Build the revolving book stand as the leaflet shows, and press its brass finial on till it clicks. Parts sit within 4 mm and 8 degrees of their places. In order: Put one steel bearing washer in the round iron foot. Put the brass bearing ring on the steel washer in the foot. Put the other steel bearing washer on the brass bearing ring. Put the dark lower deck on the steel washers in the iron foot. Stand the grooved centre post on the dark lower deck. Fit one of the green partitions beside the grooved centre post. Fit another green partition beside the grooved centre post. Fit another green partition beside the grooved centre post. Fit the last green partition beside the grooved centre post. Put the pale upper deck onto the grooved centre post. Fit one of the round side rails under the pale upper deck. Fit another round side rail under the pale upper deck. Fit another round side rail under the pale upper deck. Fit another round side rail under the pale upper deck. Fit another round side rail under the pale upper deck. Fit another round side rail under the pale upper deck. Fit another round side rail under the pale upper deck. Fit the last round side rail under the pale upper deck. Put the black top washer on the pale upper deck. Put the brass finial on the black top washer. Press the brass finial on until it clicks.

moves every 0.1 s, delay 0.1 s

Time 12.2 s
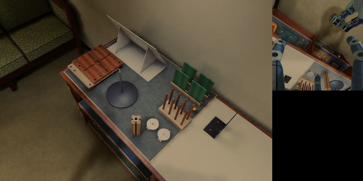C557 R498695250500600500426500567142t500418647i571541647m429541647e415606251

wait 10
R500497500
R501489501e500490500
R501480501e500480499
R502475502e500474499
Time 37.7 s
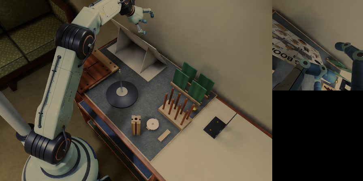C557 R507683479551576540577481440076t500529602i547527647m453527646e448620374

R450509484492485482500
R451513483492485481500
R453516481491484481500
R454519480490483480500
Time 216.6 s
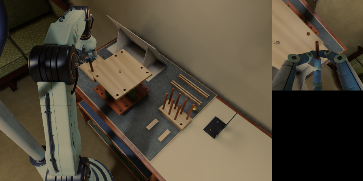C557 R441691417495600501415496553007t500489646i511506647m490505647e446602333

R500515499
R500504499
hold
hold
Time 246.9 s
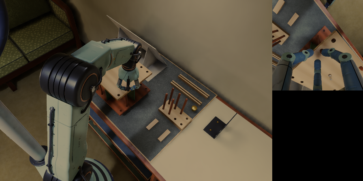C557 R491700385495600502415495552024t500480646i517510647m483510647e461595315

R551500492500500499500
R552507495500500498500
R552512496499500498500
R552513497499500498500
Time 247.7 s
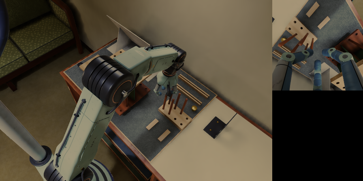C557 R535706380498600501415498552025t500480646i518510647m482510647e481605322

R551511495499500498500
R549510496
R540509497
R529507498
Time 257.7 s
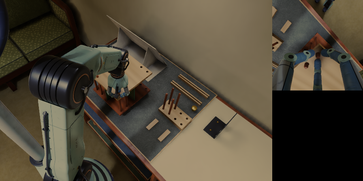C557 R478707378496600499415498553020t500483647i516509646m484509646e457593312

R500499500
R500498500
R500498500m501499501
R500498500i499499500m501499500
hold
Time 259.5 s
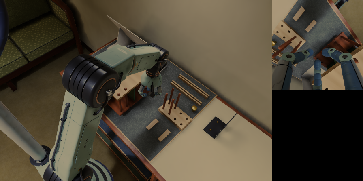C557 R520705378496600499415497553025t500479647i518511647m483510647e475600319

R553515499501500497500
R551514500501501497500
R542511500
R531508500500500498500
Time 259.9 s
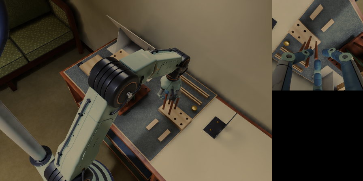C557 R539711378498600500415499553025t500479647i518511647m483510647e484607323

R517505500
hold
hold
hold
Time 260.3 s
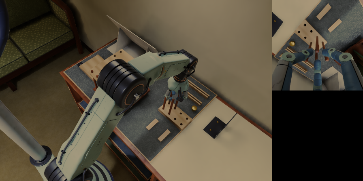C557 R546712377499600499415500553025t500479647i518511647m483510647e489611324

R500507501
R501515502
R501518501
R501516500
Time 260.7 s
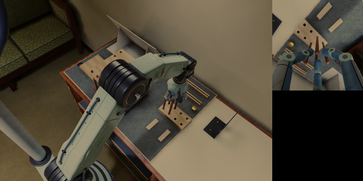C557 R546717378500600499415500553025t500479647i518511647m483510647e490612325

R500511500
hold
R500502500
hold
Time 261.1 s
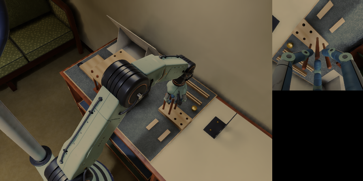C557 R546720378500600500415500553025t500479647i518511647m483510647e491614326

hold
hold
Rt500511500i492495500m508495500
hold
Ri492495500m508496500
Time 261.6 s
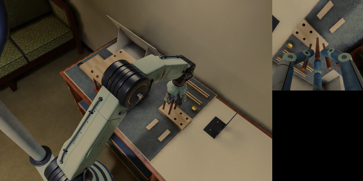C557 R546720378500600500415500553012t500487647i513508647m487507647e491614326

hold
Rt500502499i494497498m505497498
Rt500504498i492495497m507496497
Rt500505498i490494495m510495496
Rt500506497i488493494m512495495
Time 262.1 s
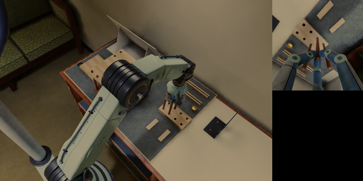C557 R546720378500600500415500553008t500489647i511506648m489506648e491614326

Rt500507496i487493492m513495493
Rt500509496i486494492m514495492
hold
hold
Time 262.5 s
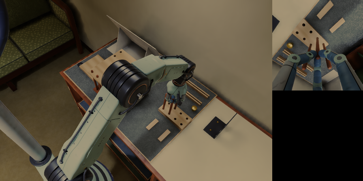C557 R546720378500600500415500553007t500489647i511505648m490505648e491614326

R500487500
R499475500
R496469499
R492468500
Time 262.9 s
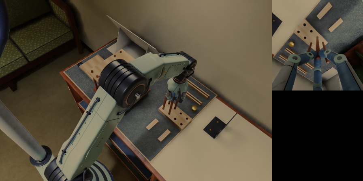C557 R545712378500600500415500553007t500489647i511506648m490506648e488610324

R481467501
R471467504
R470463510
R475461517
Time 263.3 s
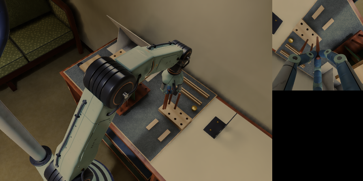C557 R535697380500600500415500553007t500489647i511506648m490506648e479603320

R479460522
R482460524
R483459525
R484460527
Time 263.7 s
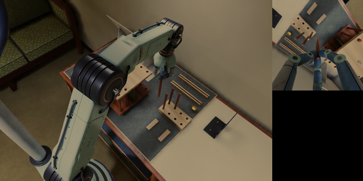C557 R527681389500600500415500553007t500490647i511506648m490506648e475601321

R483463529
R482467532
R479472536
R477479538
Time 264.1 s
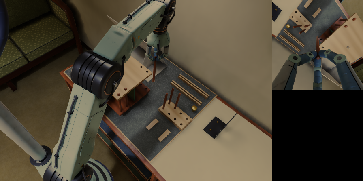C557 R518664404500600499415500553007t500490647i511506648m490506648e473606329

R476487541501500500500
R476495540
R479501534
R485505524
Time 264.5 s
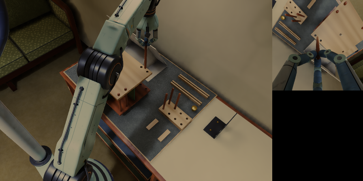C557 R508660420500600500415501553007t500490647i511505648m490506648e472616342

R492504513
hold
hold
hold
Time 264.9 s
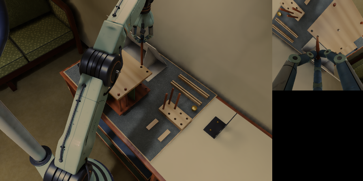C557 R506661423500600500415500553007t500490647i511505648m490506648e472619345

R502503501500500502500
R503506501501500503500
R502508500
R500507499
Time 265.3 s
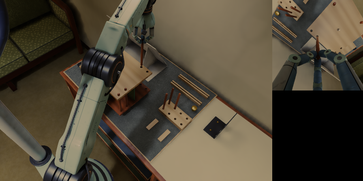C557 R507663423497600501415497553007t500490647i511505648m490506648e473619345

R499506500
R500506501
R500507500
R500507500
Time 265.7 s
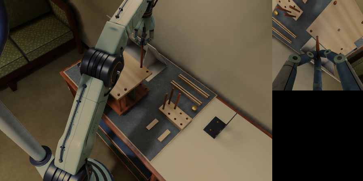C557 R506666423497600501415497553007t500490647i511505648m490506648e473618345

R500505500
R500502500
hold
hold
R500509500
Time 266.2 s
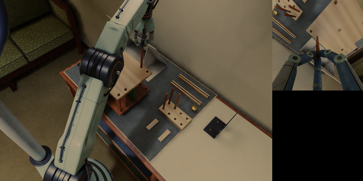C557 R506667423497600501415497553007t500490647i511505648m490506648e473618344

R499520500
R499532500
R500541500
R500547500
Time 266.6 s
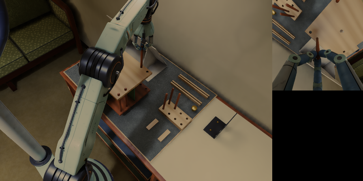C557 R506675423497600501415497553007t500490647i511505648m490506648e472617343

R500548500
R500540500
R500530500
R500515500
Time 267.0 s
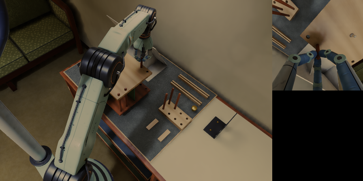C557 R506695423497600501415497553007t500490647i511506648m490506648e473618344

hold
hold
hold
hold
R500506500
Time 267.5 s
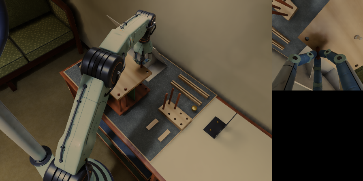C557 R506699423497600501415497553007t500490647i511506648m490506648e473618345

R500512500
R500515500
R500514500
R500513500
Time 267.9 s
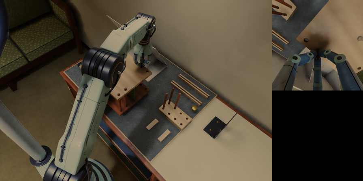C557 R506703423497600501415497553007t500490647i511506648m490506648e473619345

R500511500
R500506500
R500502500
Rt500501499i497499498m502498498
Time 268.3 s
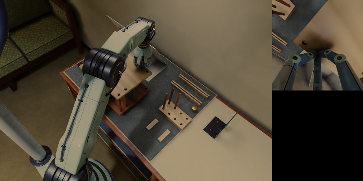C557 R506707423497600501415497553007t500490647i510505648m490506648e474620346

Ri495499497m503498497
Rm503498498
R500500500t500501500i498499500m502499500
Rt500499500i501500500m500501500
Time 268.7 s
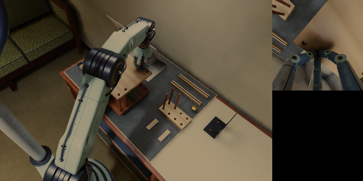C557 R506707423498600501415497553008t500489647i511506647m489506647e474620346

Rt500497500i503501500m498502500
R500500500t500495500i504502500m496503500
Rt500493500i506504500m495504500
Ri504503499m495503499
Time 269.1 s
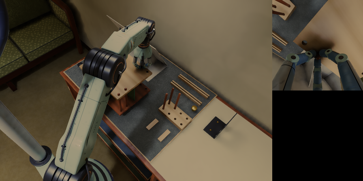C557 R506707423498600501415497553015t500485647i514507647m487508647e474620346

Rt500495499i501502499
Ri499500500m499500500
R500500500t500498500m501499500
R500499500
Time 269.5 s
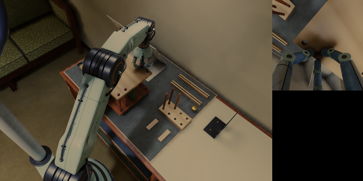C557 R506707423498600501415497553023t500480646i516509647m483510647e474620346

R500498500t500507497i490494495m510494495
R500498500t500517492i479488486m521488487
Rt500522489i474485481m526485482
Rt500496502i501501501m497502502
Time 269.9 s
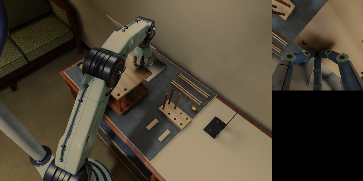C557 R506706423497600501415497553005t500487643i508505643m492504642e474620346

Rt500495503i499500501m499501502
Rm499500501
Rt500499501m500500501
R500499501t500497502i509505504m491505504
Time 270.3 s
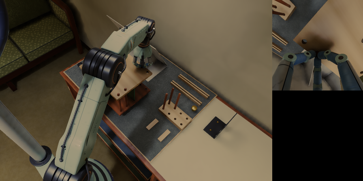C557 R506706423497600501415497553006t500485645i508504643m492504643e474620346

R501496501i511506504m490506504
R501495500i511506504m493505503
R500495500i503502501m498501501
Ri499499500m501500500
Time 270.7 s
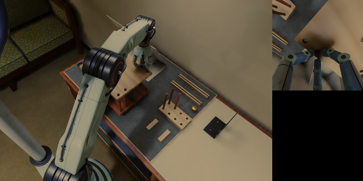C557 R506705423498600501415497553021t500483646i517510647m484509647e474620346

Ri497499499
R500500500i498499499
hold
R501499498t500497500i502501499m498501499
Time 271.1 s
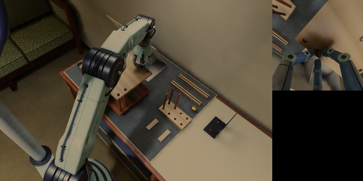C557 R506704423498600501415497553020t500483646i515509647m484509647e473619345

R510494490i502501500
R521490481m498501500
R532492472
R538498466499500499500
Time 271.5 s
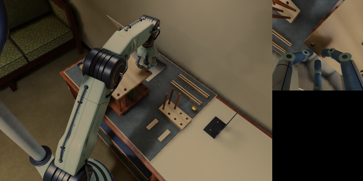C557 R514701416497600501415497553024t500480646i517510647m483510647e476616341

R542504464
R542509466
R543513467500500499500
R544515468
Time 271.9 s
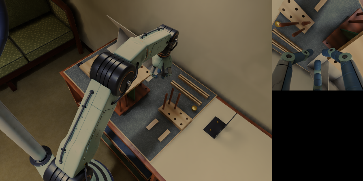C557 R533705401498600501415498553025t500480646i517510647m482510647e484615334

R543516470499500499500
R543516471
R536512476
R526509483500500499500
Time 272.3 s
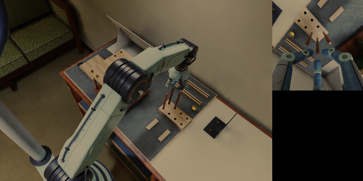C557 R549711390499600500415499553025t500480646i517510647m482510647e491618331

R513505491
R504501497
hold
hold
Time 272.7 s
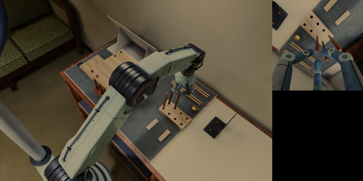C557 R555712386500600500415499553025t500480646i517510647m482510647e495619330

R500508501
R501515501
R501518501
R501516500
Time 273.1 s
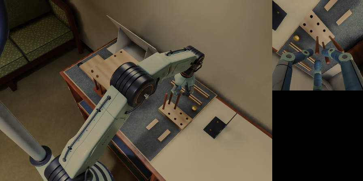C557 R555716386500600500415500553025t500480646i517510647m482510647e496621331

R500510500
R500505500
hold
hold
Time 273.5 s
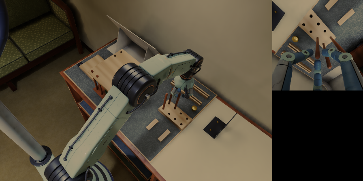C557 R555720386500600500415500553025t500480646i517510647m482510647e497622332

hold
Rt500511500i492495500m508495500
hold
Rt500508500m508495500
Ri496498500
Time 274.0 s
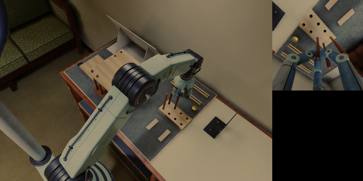C557 R555720386500600500415500553010t500489647i512507647m488507647e497622332

Rt500503500i495497499m506496499
Rt500504499i492496498m508495497
Rt500506498i490495496m511494495
Rt500507496i488495494m512494493
Rt500508495i487495493
Rt500509494i488496493m512495493
hold
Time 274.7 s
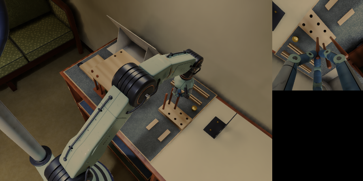C557 R555720386500600500415500553007t500489647i510505648m489505648e497622332

hold
R500487500
R500474500
R499468502
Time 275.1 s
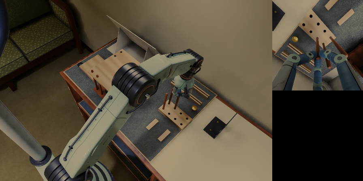C557 R555719386500600500415500553007t500490646i510506647m490506648e496622331

R499467506
R499464516
R497461525
R492460529
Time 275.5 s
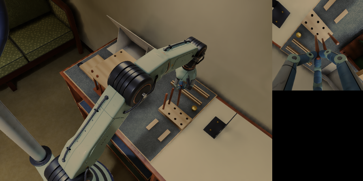C557 R555704390500600500415500553007t500490646i510506648m490506648e494619331

R487460528
R481459524
R475460520
R470462517
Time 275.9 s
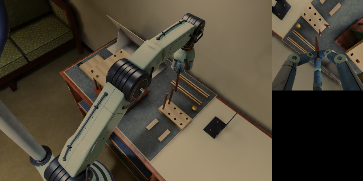C557 R549686401500600500415500553007t500490646i510506648m490506648e492622336

R467464515
R464466514
R461469513
R458475513
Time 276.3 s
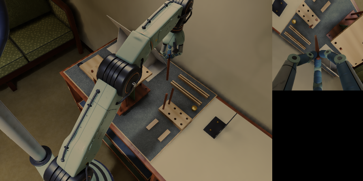C557 R535670408500600500415500553007t500490646i510506648m490506648e485619338

R456480513
R463489510
R473497507
R485500504
